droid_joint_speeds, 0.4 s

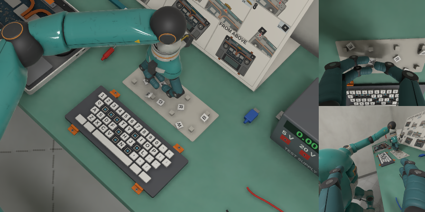R joints 2 79 43 118 -16 70 -140, 347 -253 204, 3 99 -10, 95 -6 -31, 126, tips 0 -75 146, 12 74 147, -12 74 147. L joints 104 57 -56 86 -93 103 -44, 581 180 23, 0 0 -100, -11 -99 0, 5, tips 0 13 130, 12 -13 132, -12 -6 129. Torso joints 355. Base. Camera 72 -194 1083, 39 28 -88, 66 -75 5

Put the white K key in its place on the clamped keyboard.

[0.00, 0.00, -0.01, 0.00, 0.00, 0.00, -0.01, 0.00, 0.000, 0.000, 0.000, 0.000, 0.000, 0.000, 0.000, 0.000, 0.000, 0.05, 0.08, -0.10, 0.19, 0.11, -0.06, -0.28, 1.00, 0.000, 0.003, 0.001, 0.000, -0.003, 0.002, 0.000, -0.004, 0.002, 0.002, 0.000, 0.000, 0.000]
